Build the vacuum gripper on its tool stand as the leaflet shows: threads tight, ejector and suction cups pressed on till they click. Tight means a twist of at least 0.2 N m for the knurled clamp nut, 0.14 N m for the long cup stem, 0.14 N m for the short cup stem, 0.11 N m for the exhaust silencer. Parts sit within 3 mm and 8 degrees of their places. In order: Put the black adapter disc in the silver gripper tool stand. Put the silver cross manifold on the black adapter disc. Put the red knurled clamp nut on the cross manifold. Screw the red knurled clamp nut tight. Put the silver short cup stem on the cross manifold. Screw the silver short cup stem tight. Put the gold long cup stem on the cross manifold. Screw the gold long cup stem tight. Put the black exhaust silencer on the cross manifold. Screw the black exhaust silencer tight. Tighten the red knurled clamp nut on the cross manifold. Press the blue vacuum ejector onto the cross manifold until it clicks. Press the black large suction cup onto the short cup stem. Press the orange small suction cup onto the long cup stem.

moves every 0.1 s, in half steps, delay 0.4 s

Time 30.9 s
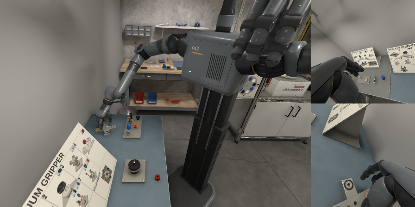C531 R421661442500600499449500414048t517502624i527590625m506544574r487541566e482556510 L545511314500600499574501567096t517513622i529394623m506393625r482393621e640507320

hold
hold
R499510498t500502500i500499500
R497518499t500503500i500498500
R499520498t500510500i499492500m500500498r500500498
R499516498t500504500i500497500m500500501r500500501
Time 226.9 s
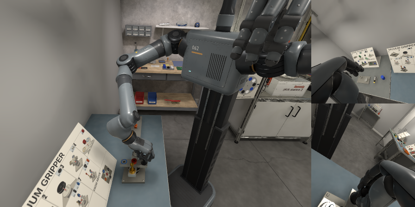C531 R492648366500600500600500491014t514531623i525560625m506562624r486543557e465559442 L545511314500600499574501567096t517513622i529394623m506393625r482393621e640508319

R503500501500486500500
R502500503500486500500
R502498506500488500500
R503500505500492500500
R502500506
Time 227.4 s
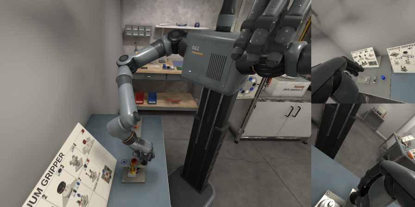C531 R492648366499600499600501499014t516530623i525560625m506561624r486543557e465559441 L545511313500600499574501567096t517513622i529394623m506393625r482393621e640508319

hold
hold
R502500506502496499500
R501500509502494499500 L499498503
R502500511500492500500e498494497
R502500511500494500500
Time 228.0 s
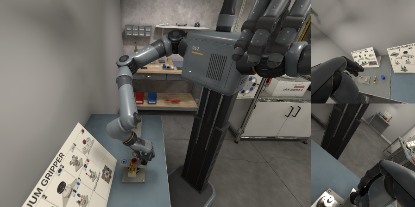C531 R492648366499600499600501507014t517530624i525561625m506560624r486543557e465560439 L545512313500600500574501567096t517513622i529394623m506393625r482393621e640508319

R502500511502496499500
hold
L502498506
hold
hold
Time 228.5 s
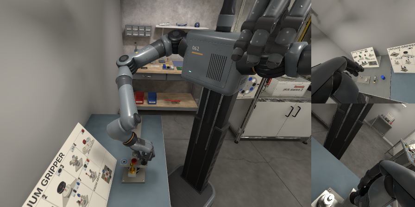C531 R492648366499600498599501511014t518530624i525561625m506560624r486543557e465559438 L545512313500600500574500567096t517513622i529394623m506393625r482393621e640508319

hold
R502500513
R500500514502502499500
hold
R501500516t504526490m500490495
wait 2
R502500511
